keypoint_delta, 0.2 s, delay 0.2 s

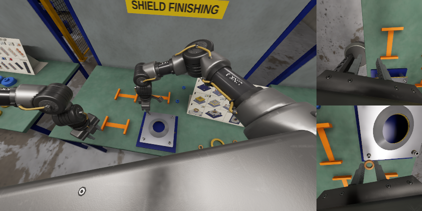R -69 632 370, 0 100 0, 0 0 -100, 29. L -329 579 189, 0 100 0, 42 0 91, 42. Base. Head -10 58. Camera 771, 0 85 53, 100 0 0

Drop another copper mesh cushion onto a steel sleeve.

R504544500500499471501499528 L500500500 B500500500
